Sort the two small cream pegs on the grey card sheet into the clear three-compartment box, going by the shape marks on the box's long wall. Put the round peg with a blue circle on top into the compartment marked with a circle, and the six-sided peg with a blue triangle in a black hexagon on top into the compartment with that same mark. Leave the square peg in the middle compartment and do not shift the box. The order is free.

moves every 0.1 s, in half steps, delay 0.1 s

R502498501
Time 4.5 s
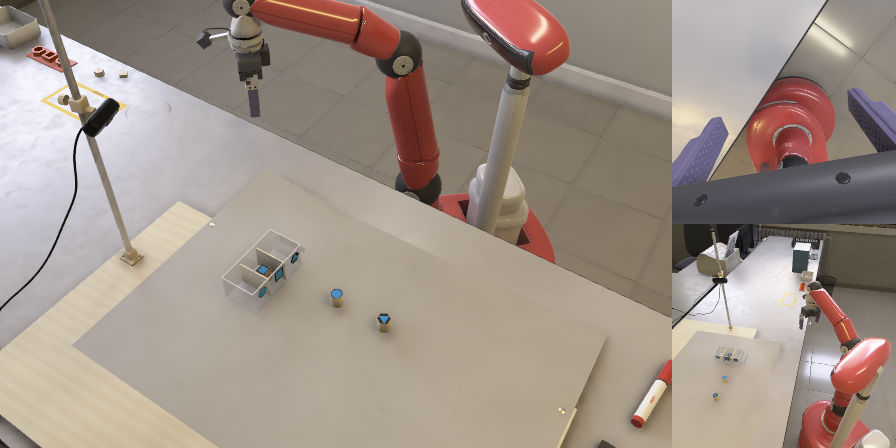C546 R453709548500600500480500598110e532687556

R502494501
R502482501e500482500
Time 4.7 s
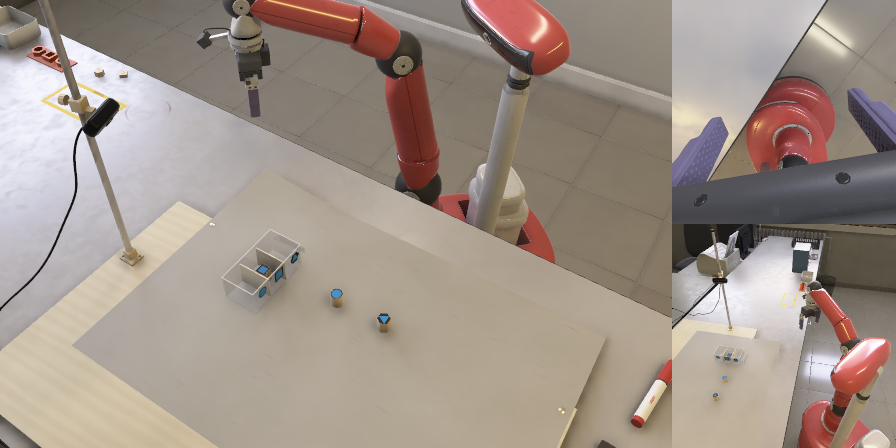C546 R453709548500600500480500598110e532687556

R501464503e500464500
R501450503e497454501
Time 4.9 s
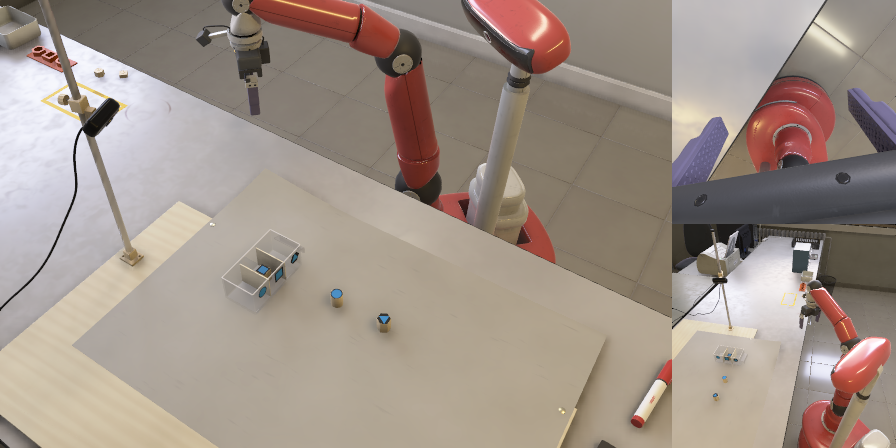C546 R453707548500600500480500598110e532686557

R502446501e493456503
R502448501e496458502
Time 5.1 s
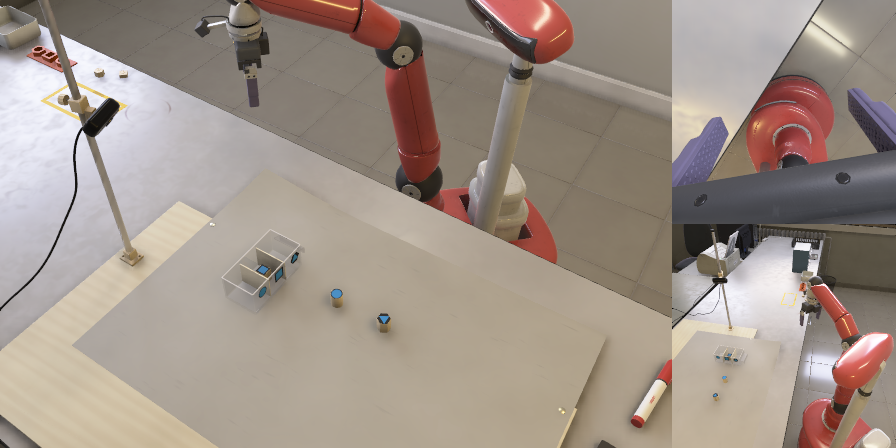C546 R453702548500600500480500598110e531681557

R502452501e497456501
R502456501e500456500
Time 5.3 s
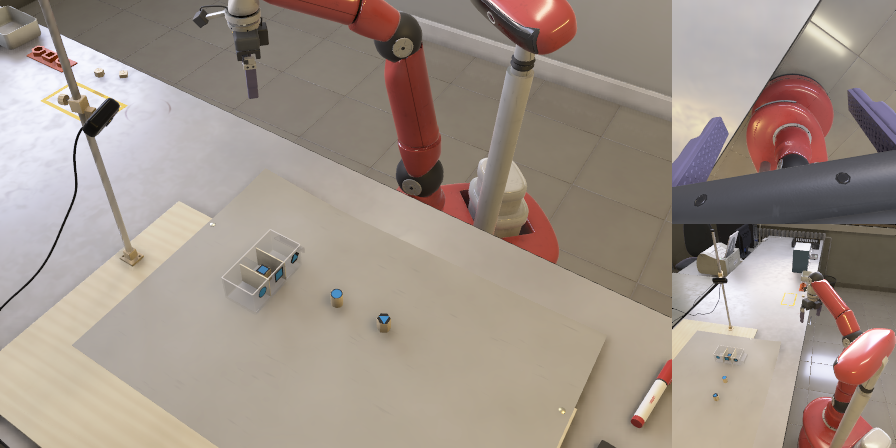C546 R453696548500600500480500598110e531677557

R502460501e503456499
R501470503e507456497
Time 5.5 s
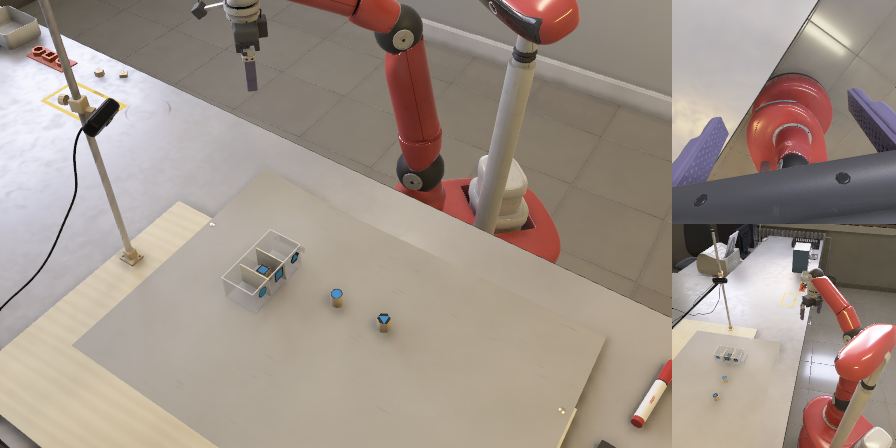C546 R453692548500600500480500598110e531672557

hold
hold
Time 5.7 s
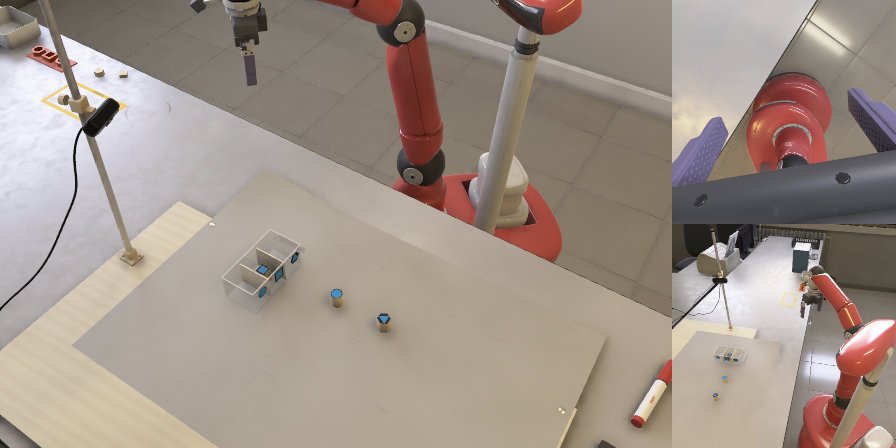C546 R453689548500600500480500598110e531667557

hold
hold
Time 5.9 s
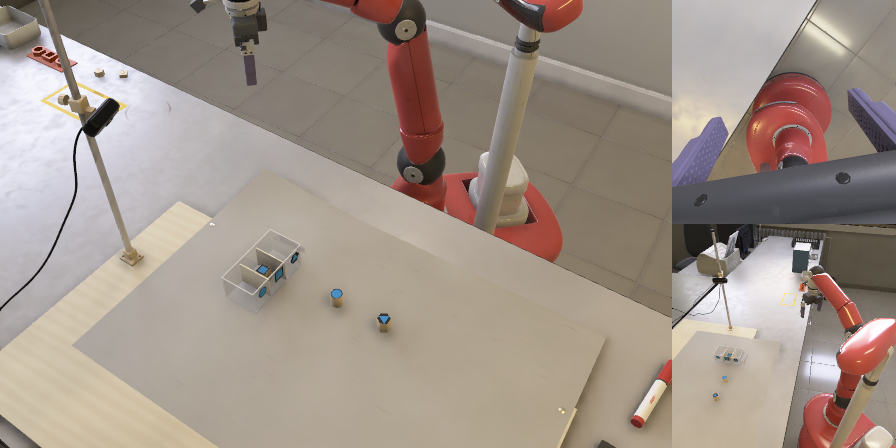C546 R453690548500600500480500598110e532666556

hold
R511498484499498502460
R521498463498494503460
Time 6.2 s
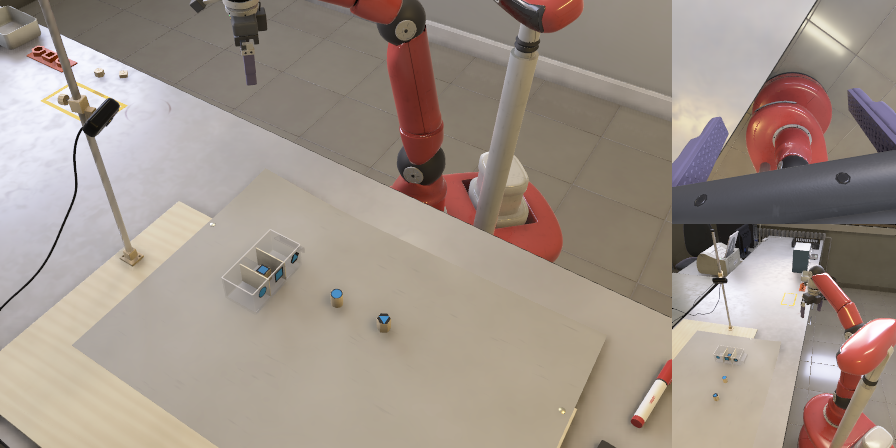C546 R453689548500600500480500598110e532666556

R533498435498490506460
R540498418498486506461
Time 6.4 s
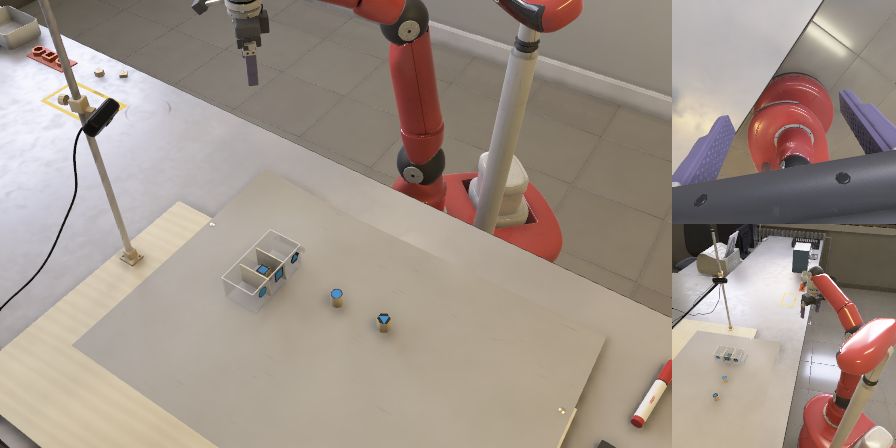C546 R455689544499600499479500598089e534666555

R545498404495484507500
R547498401495484507500
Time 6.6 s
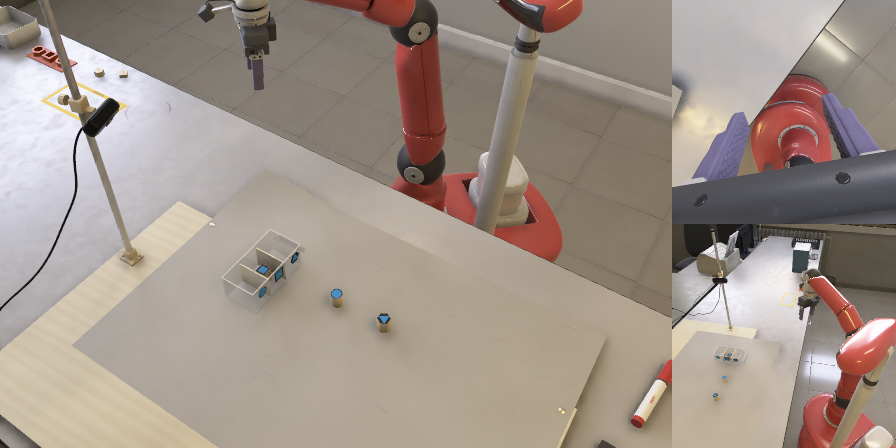C546 R460689533497600499473500596053e541665551

R548498399495484507500
R550498401495484507500
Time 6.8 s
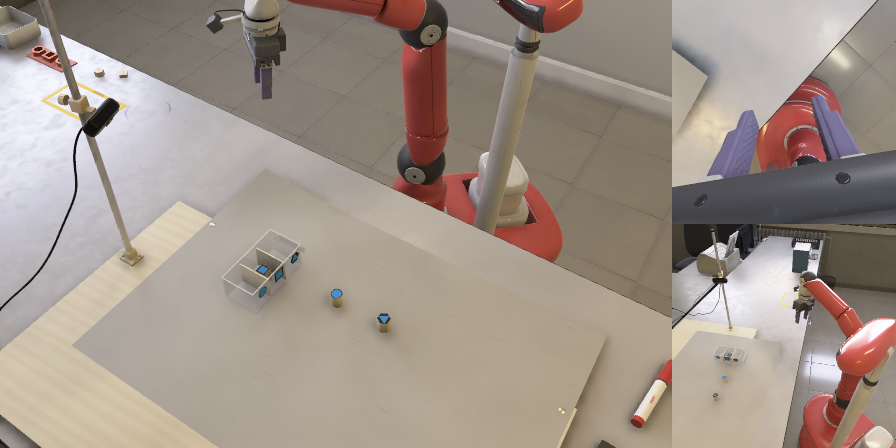C546 R463689525495600497469501595050e543665550

R550498401493484507500
R550498401493484507500
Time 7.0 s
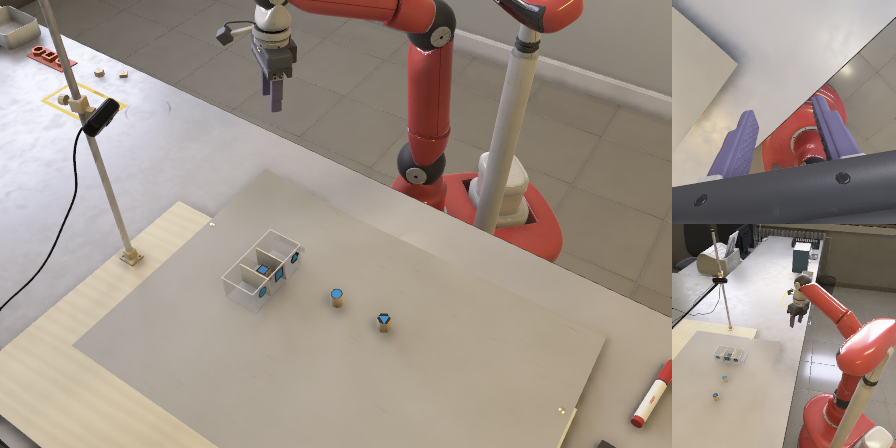C546 R468689515493600496463501593050e547665548

R548498399493484507500
R547498401494484505500
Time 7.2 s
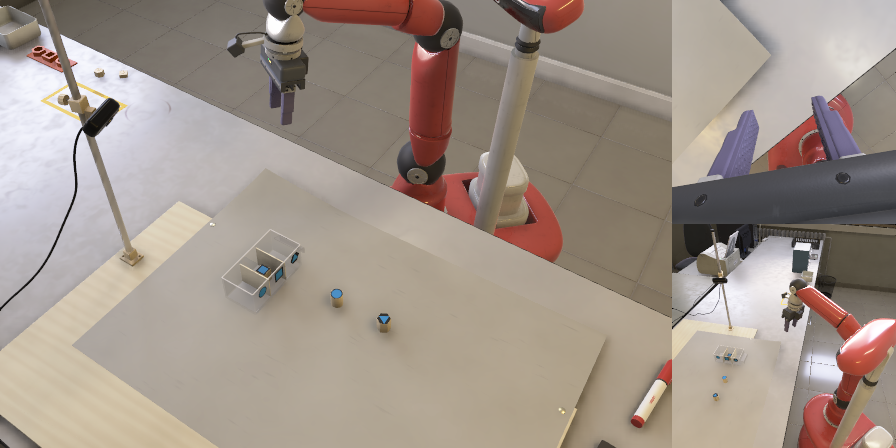C546 R473689505490599493458502591050e549665547

R547498401494484505500
R547498401494484505500
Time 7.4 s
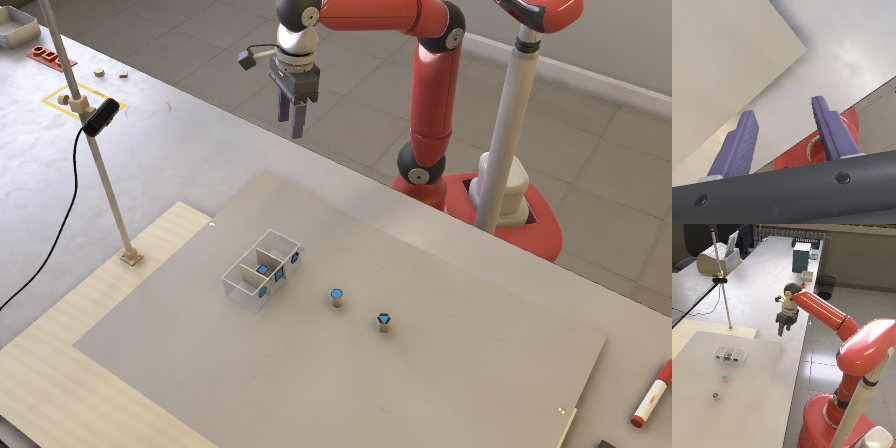C546 R478689494489599491453503588050e550665547

R548498399493484507500
R548498399493484507500
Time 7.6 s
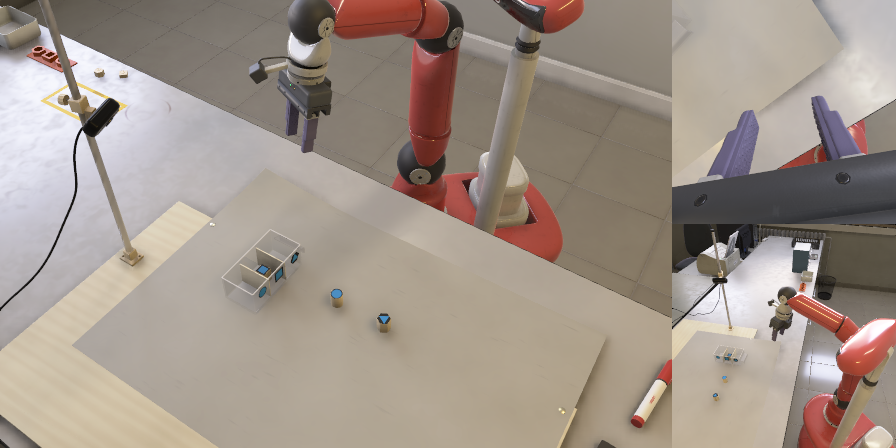C546 R483689484487598488448504585050e548665546

R548498399492484504500
R547500401492486504500e429508487
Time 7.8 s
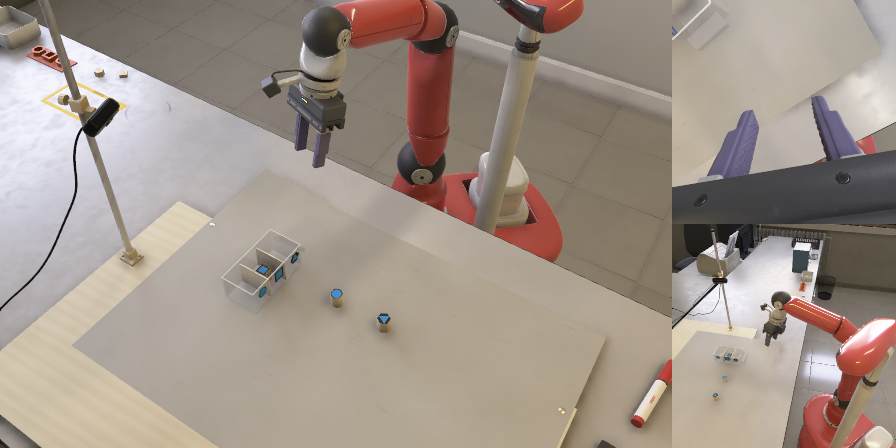C546 R488689473486598485443504582050e545665546

R546500403492486504500e424514476
R545500404492486504500e428518460
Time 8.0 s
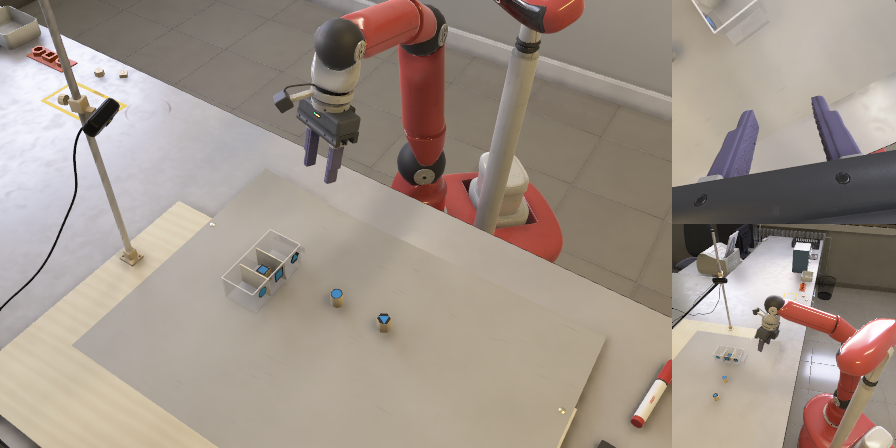C546 R493690463485597483439505579050e538666545

R546502405495484504500
R544504409495484504500
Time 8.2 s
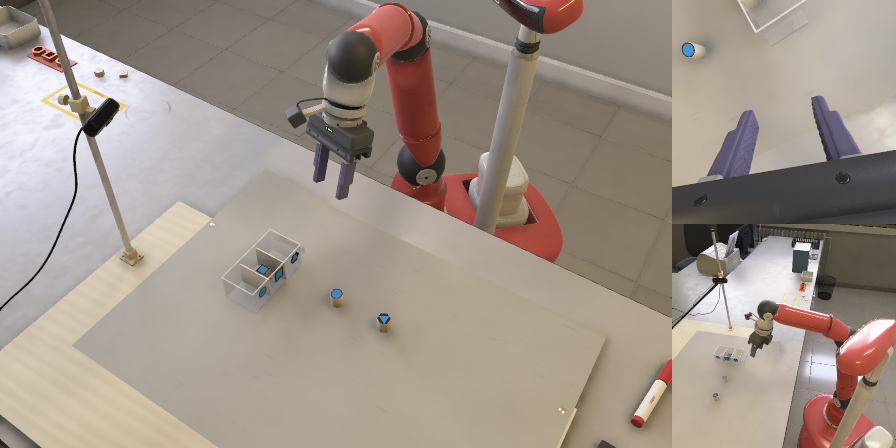C546 R497690453485597480435506576050e531668541

R543504410495486504500
R542506412493486503500
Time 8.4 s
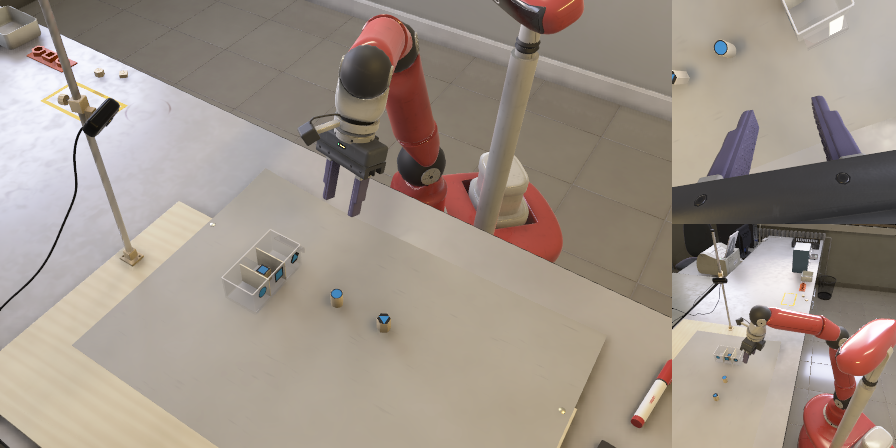C546 R502690443485596478431506572050e526670534

R540508414496486502500
R538508417496486502500
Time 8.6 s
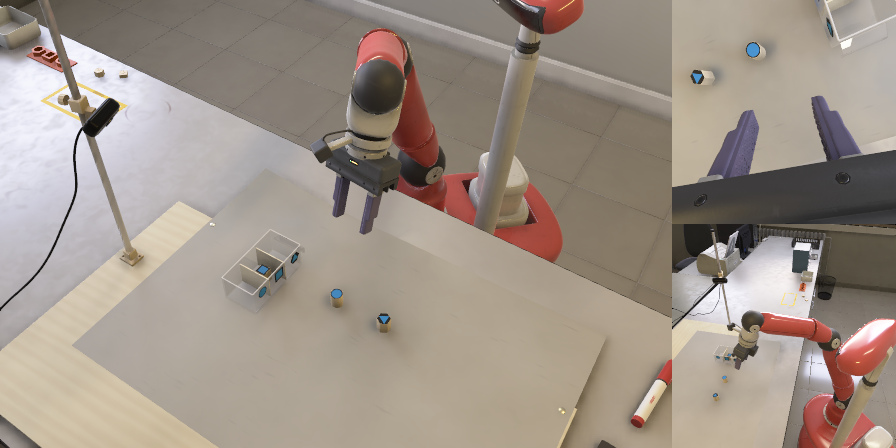C546 R506691434485596475427506568050e523673527

R540510418496488502500
R539512423497488501500
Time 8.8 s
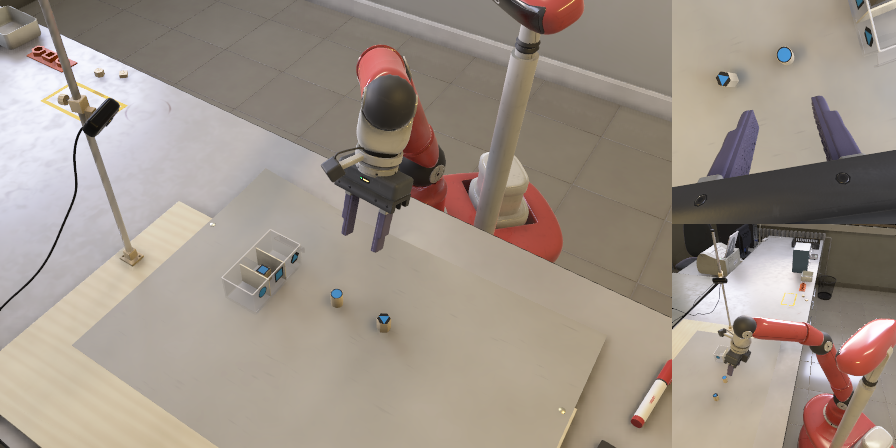C546 R510692425485595474424506564050e522677518

R536518427500488500500
R532524432503488502500
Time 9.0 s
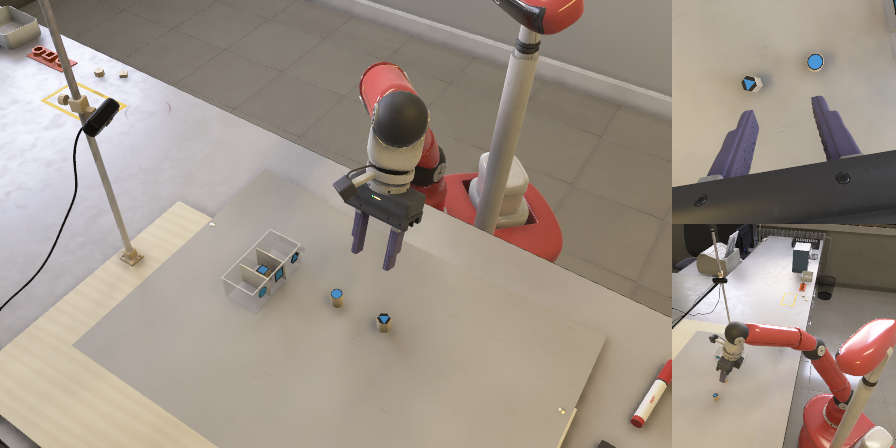C546 R514693417486595472421507561050e523680509

R525530449506492502500
R519532469508494498500
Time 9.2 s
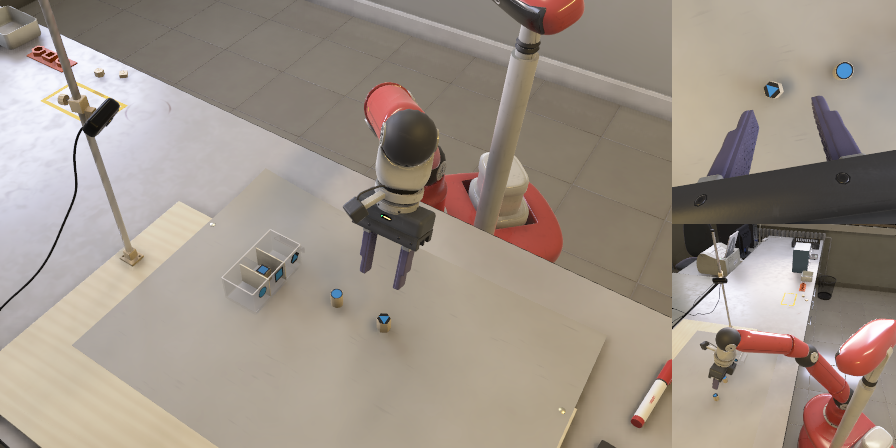C546 R517696409487595473419506558050e526686500

R508520489
hold
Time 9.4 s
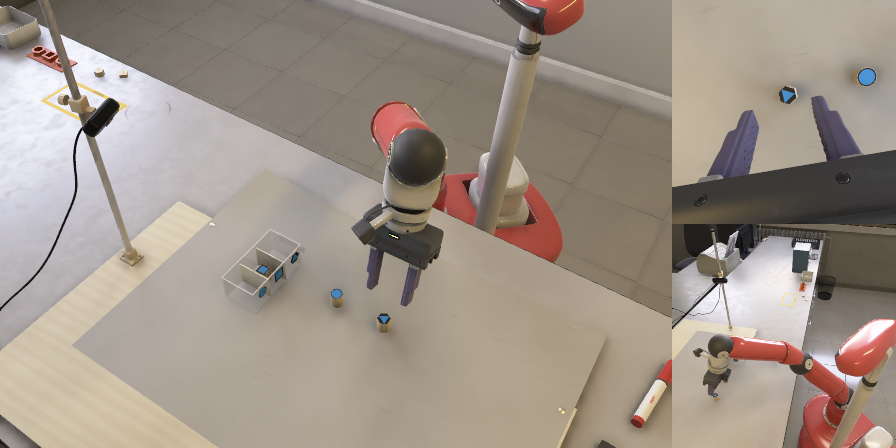C546 R519699405488596476417504556050e529690494

hold
hold
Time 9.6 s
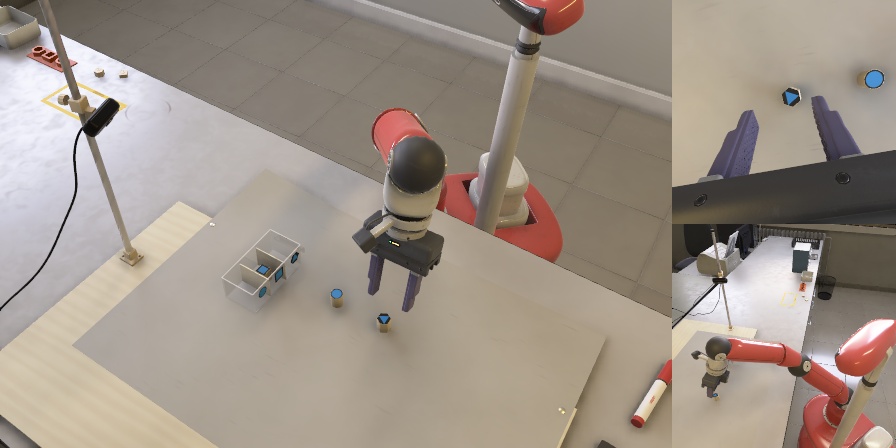C546 R520700405489596476417504556050e529690493

R501500503
hold
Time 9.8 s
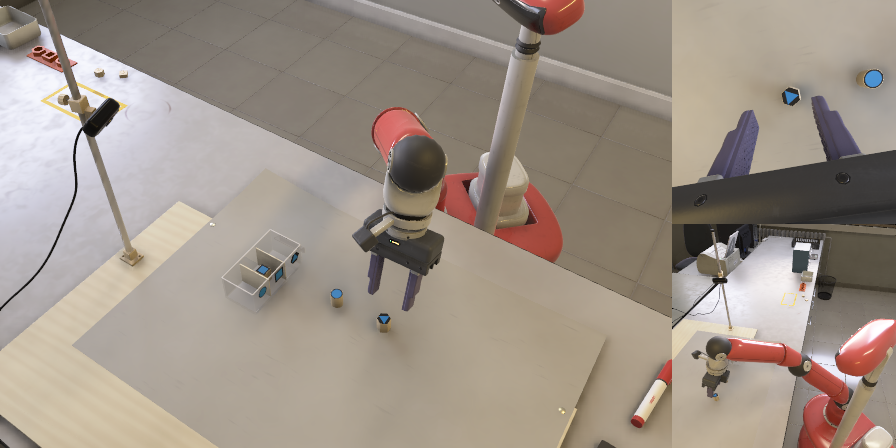C546 R520700405489596476417504556050e529690493

R501506503502500501500
R499518502504498501500
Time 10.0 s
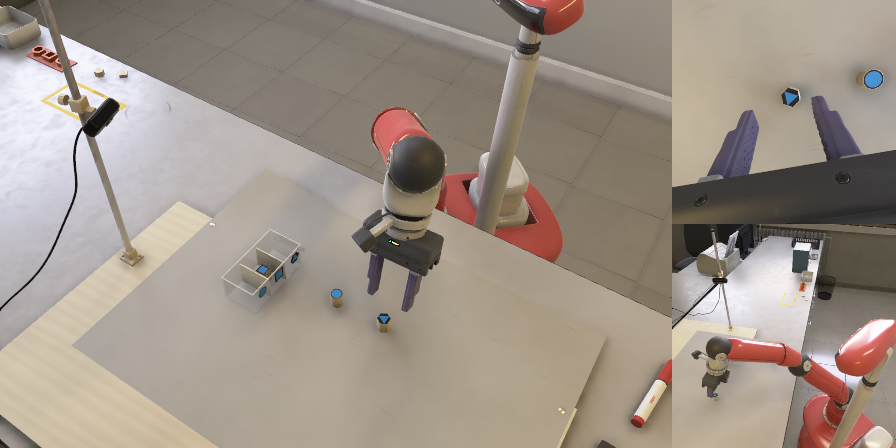C546 R519700405489596476417504556050e529690493

R496532499507498500500
R493540500508498498500
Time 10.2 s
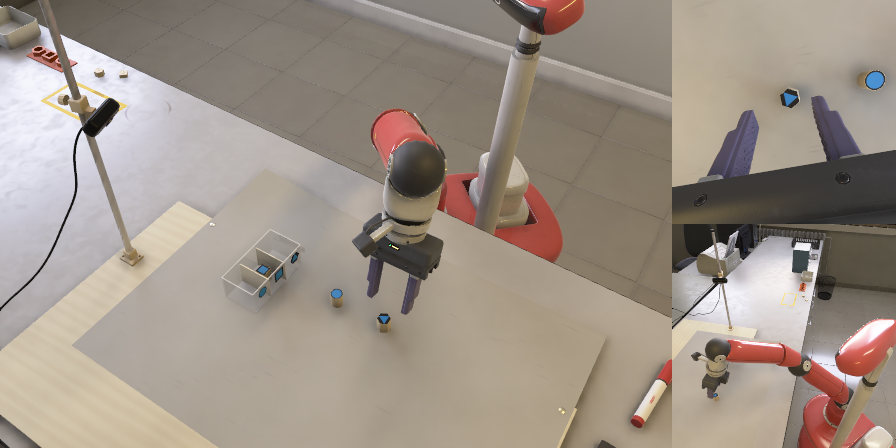C546 R519703405488597478417503555050e528691493

R496542499508498498500
R496538499
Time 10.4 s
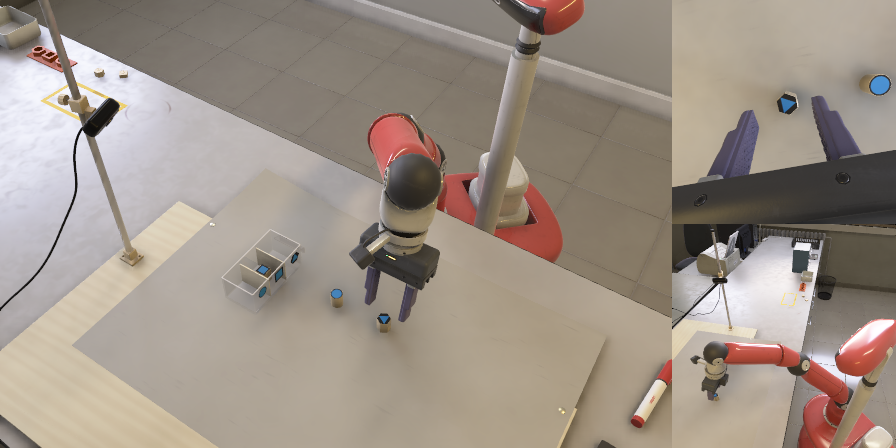C546 R518708404489598482416501555050e526692492

R498532499503500499500
R500524500503500499500e485508497
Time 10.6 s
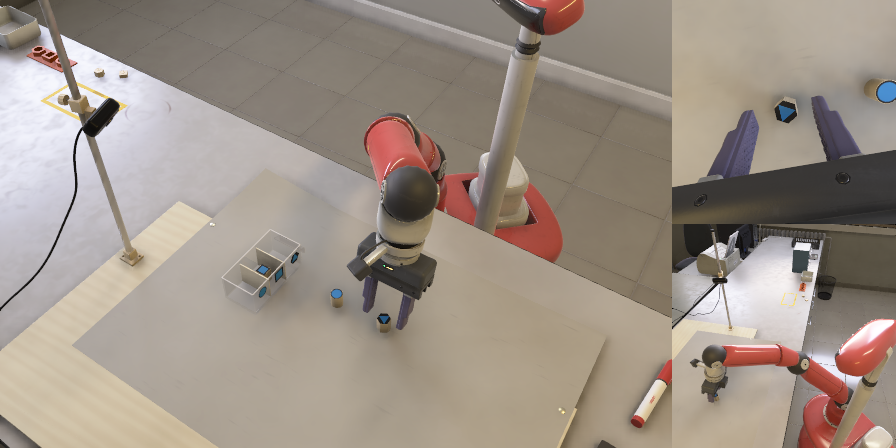C546 R518711404489598483416500555050e525692493

R502518501e487510494
Re493506495
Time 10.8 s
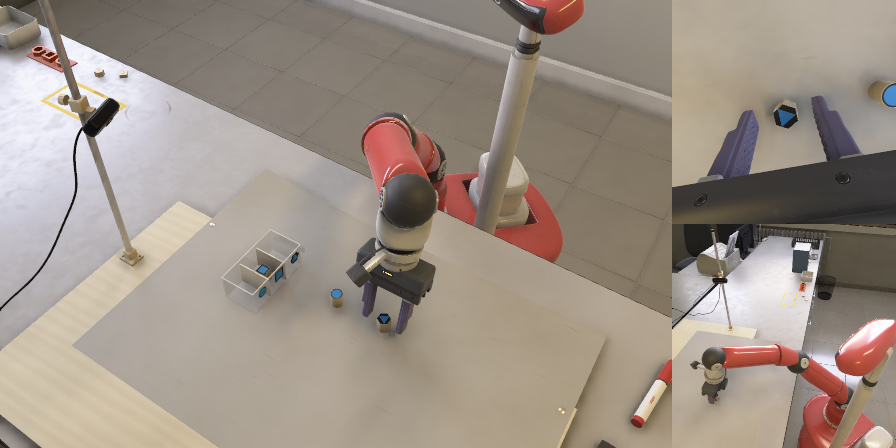C546 R518714403490598484416500555050e524692493

hold
hold
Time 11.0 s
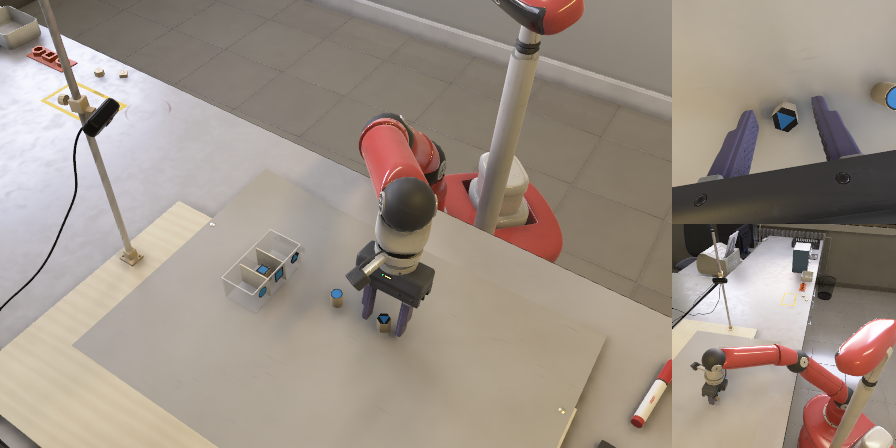C546 R518715404490598484416500555050e523692493

R501498503500500500460
R501498503500500500460
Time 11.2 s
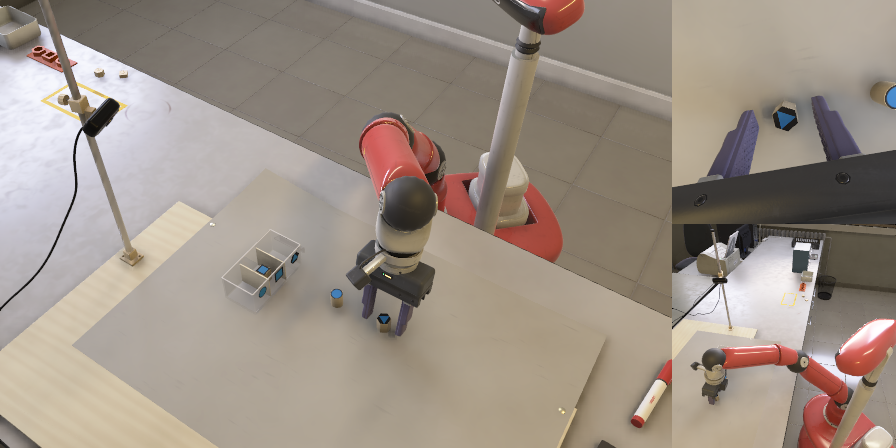C546 R518714404490598484416500555050e523692493

R501498503500500500460
R502498501500500500466
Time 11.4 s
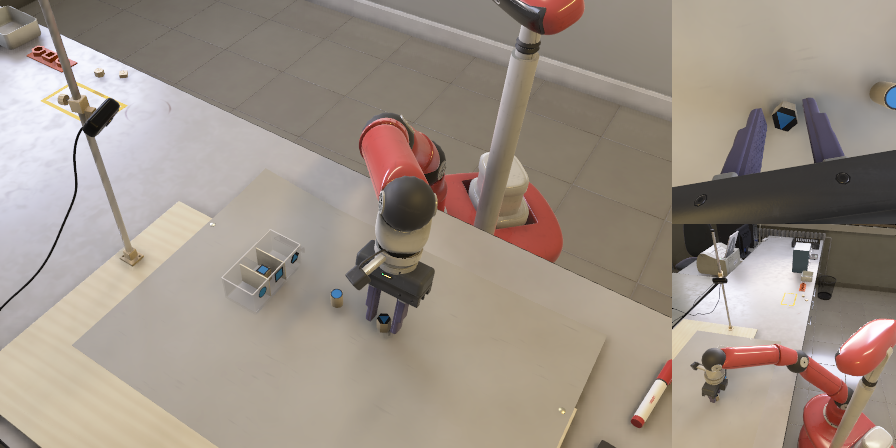C546 R518714404490598484416500555027e523692493

hold
hold
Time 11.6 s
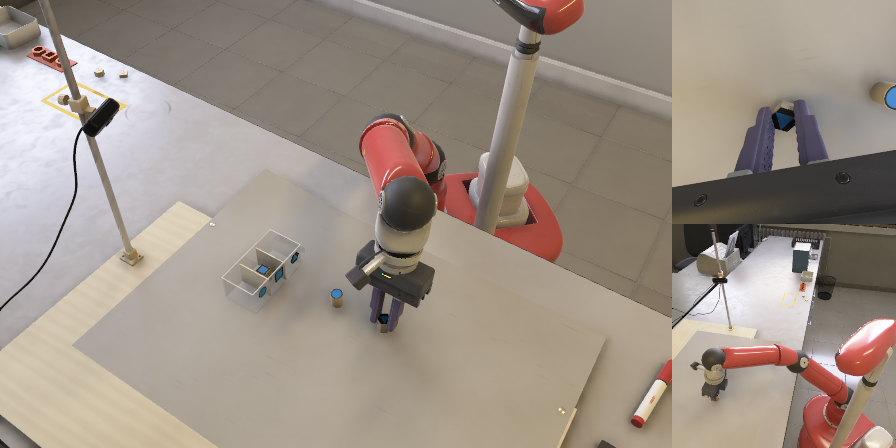C546 R518714403490598484416500555019e523692493

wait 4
R501496506
hold
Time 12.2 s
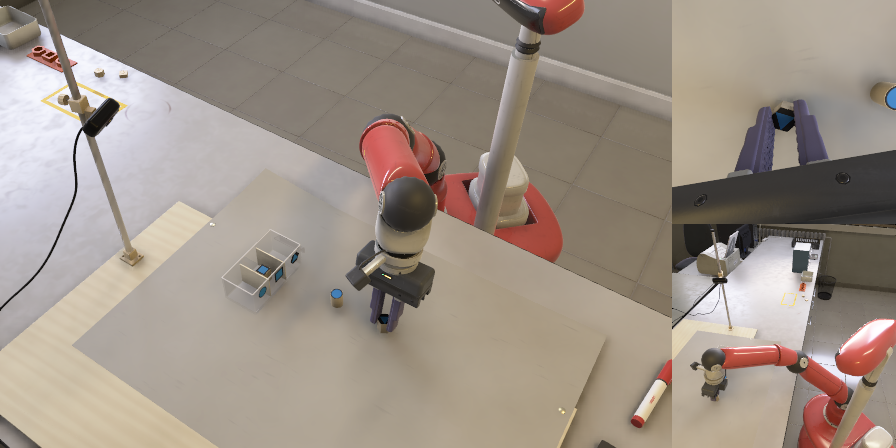C546 R518714403490598484416500555019e523692493

hold
hold
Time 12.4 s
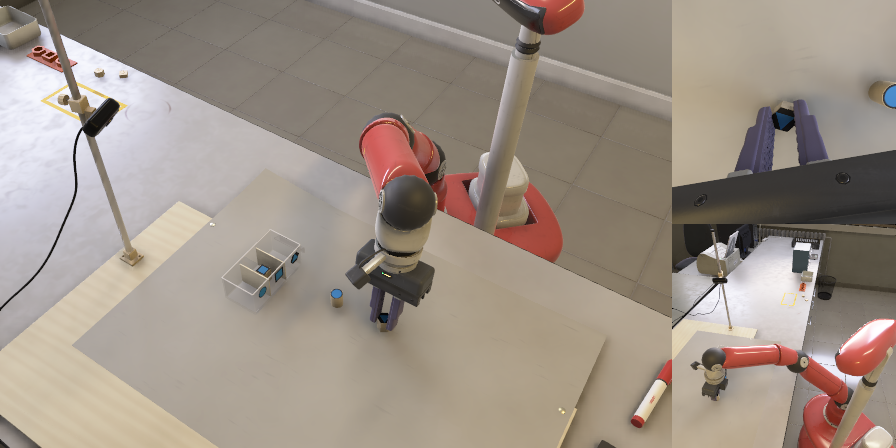C546 R518714404490598484416500555019e523692493

R499480504494500501500
R497460508491500503500
R481438521488500504500
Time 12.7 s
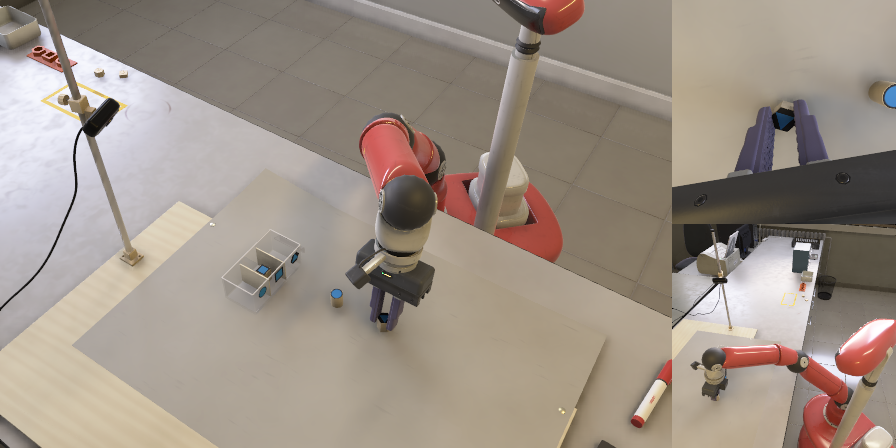C546 R517713404490598483416500555019e523692494

R464432531489500502500
R443440548492500502500
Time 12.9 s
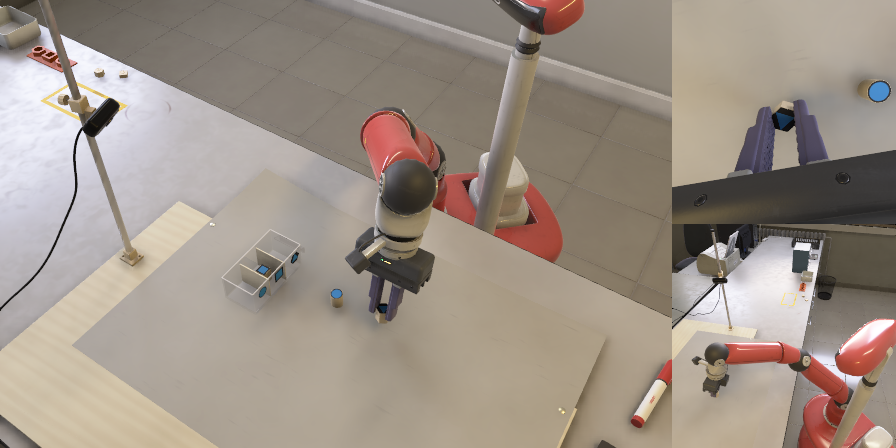C546 R516707405488597479416502555019e523689496

R428456557
R418474565502500501500
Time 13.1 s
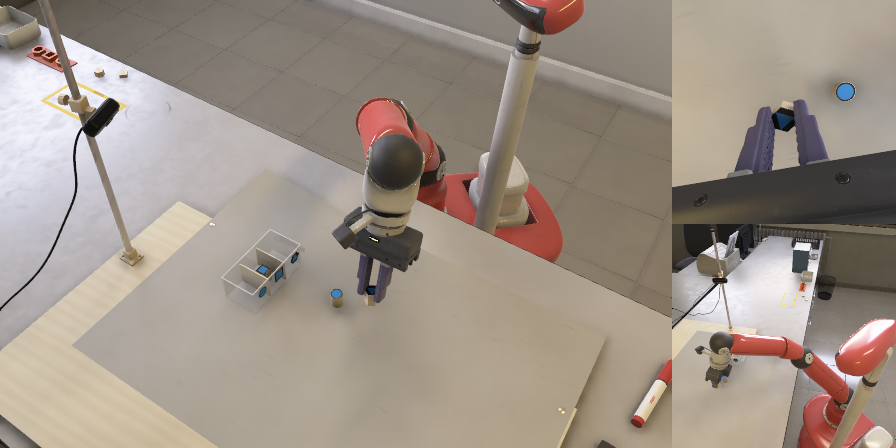C546 R511701409488596476416503554019e522687500

R416486568506500499500
R415494570507500497500
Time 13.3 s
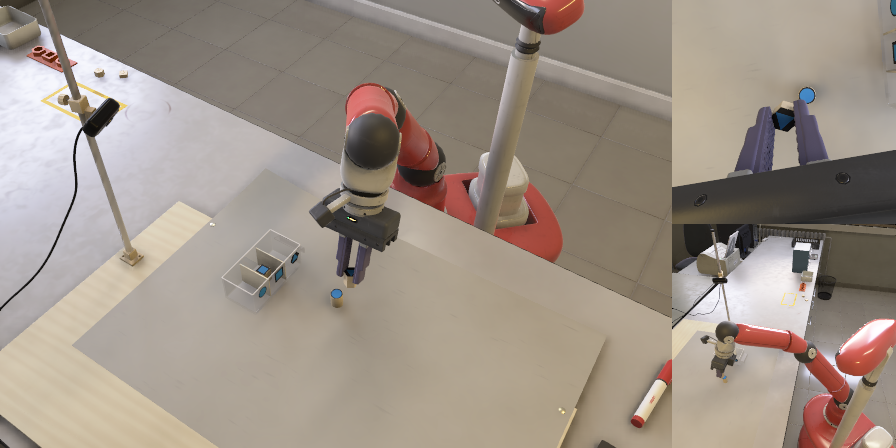C546 R502698416488596476416503554019e518685505

R414496572508500498500
R415498570507502500500
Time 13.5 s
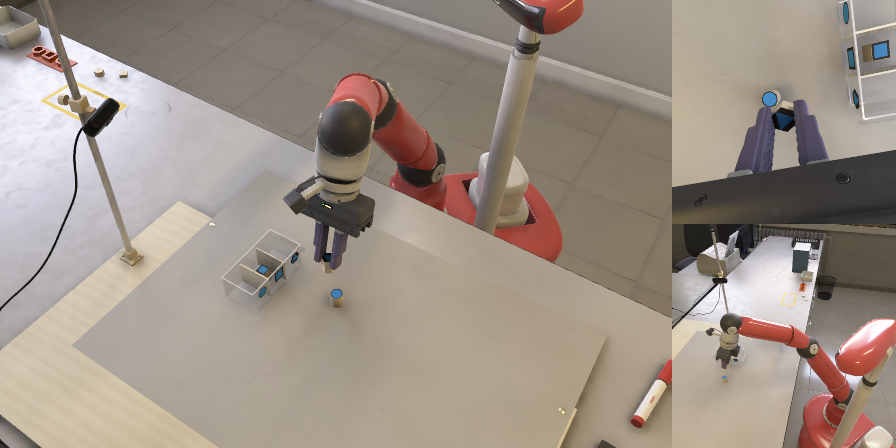C546 R493697422489597478416502554019e514683510

R422498563507502500500e465504527
R437498552506500499500e470508516
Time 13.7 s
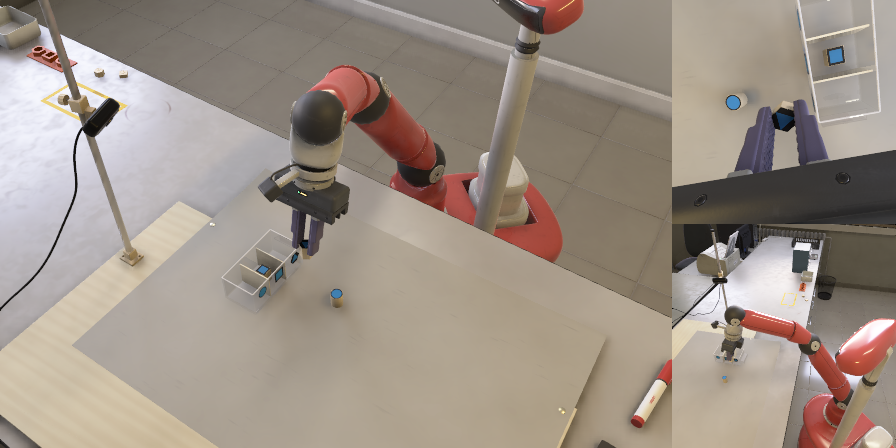C546 R484697429489597481416501555019e511683514

R455500537504500498500
R478500521503500499500
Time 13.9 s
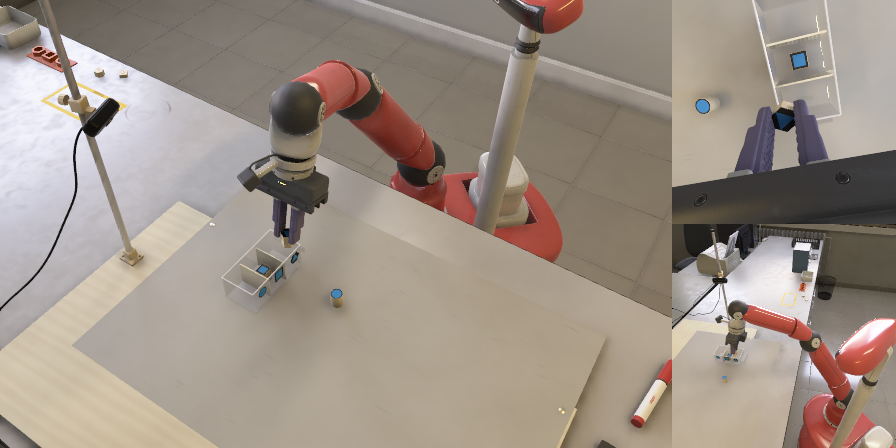C546 R477697435489598483416501555019e508683517

hold
hold
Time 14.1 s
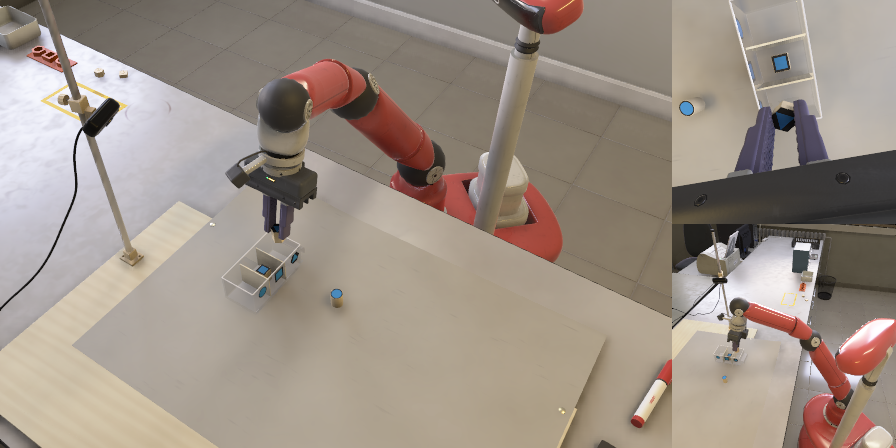C546 R474697437490598484416500555019e507684517

hold
R501510503500500500508
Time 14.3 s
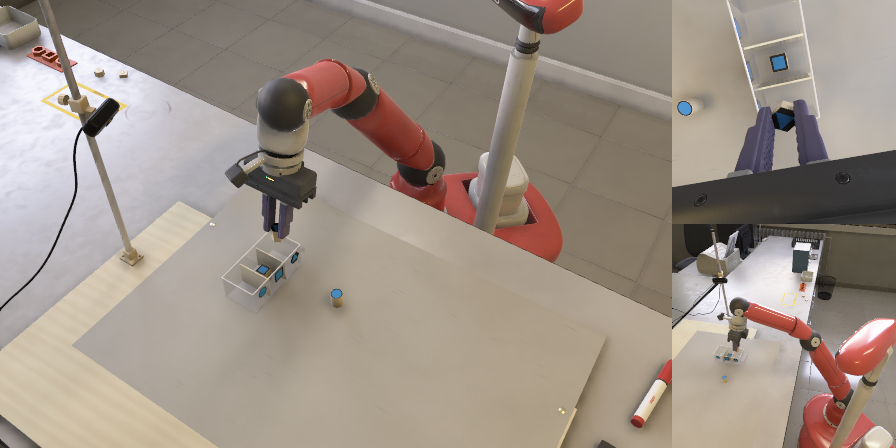C546 R474697437490598484416500555019e507684517

R501522503
R501530503
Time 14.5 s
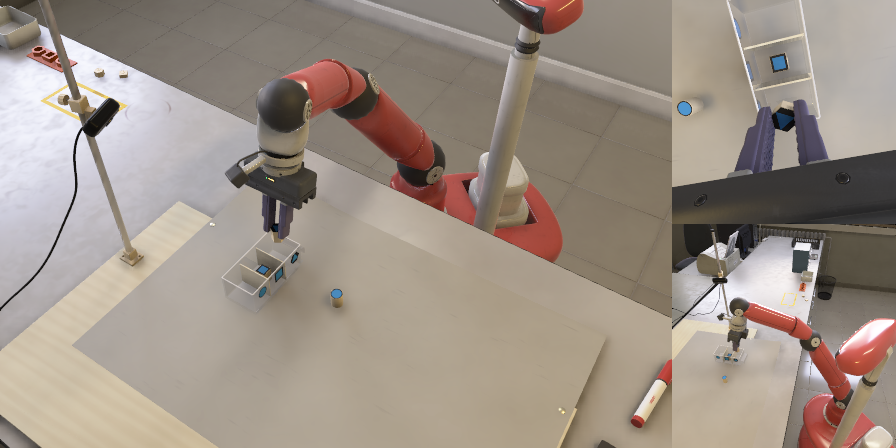C546 R474698437490598484416500555019e507683518

R501532503
R501534503
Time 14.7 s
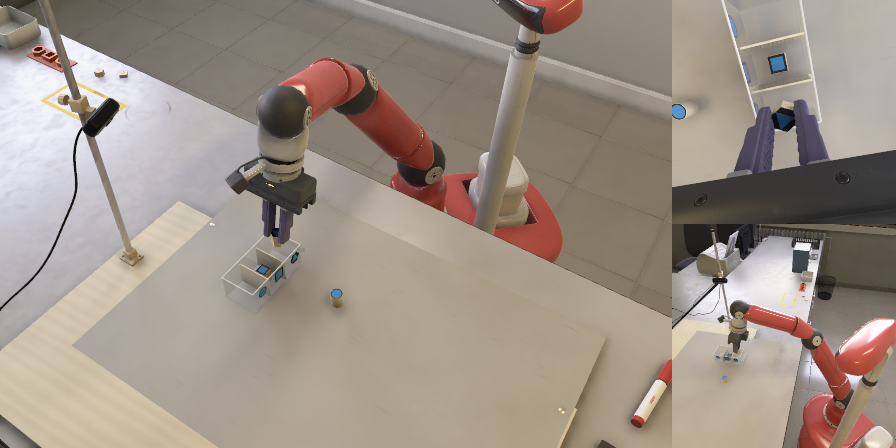C546 R474701437490598484416500555019e506683520

R502534501
R502532501
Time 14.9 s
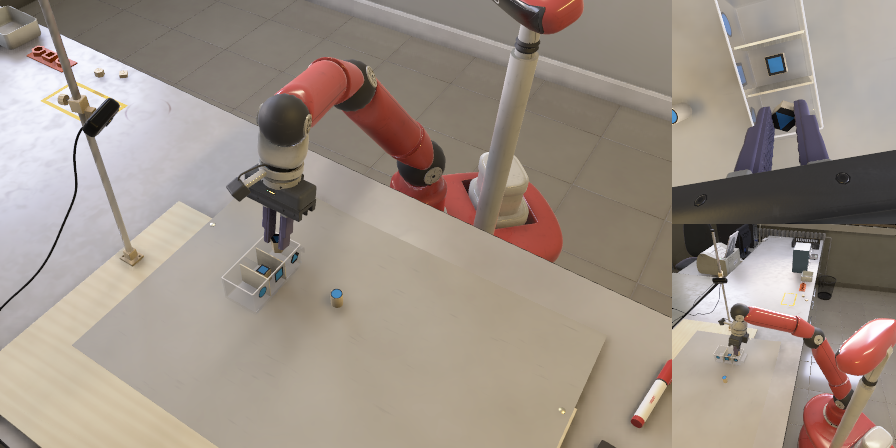C546 R474705437490598484416500555019e506682523

R502528501
R502524501
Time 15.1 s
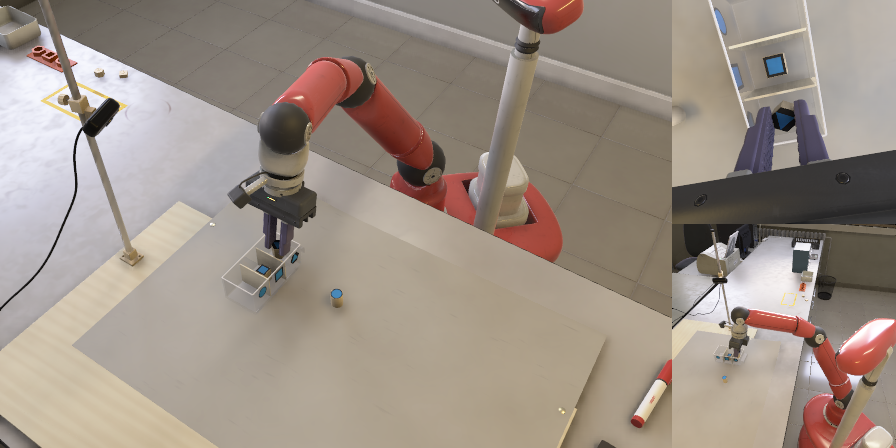C546 R474709437490598484416500555019e505681524

R500520500
hold
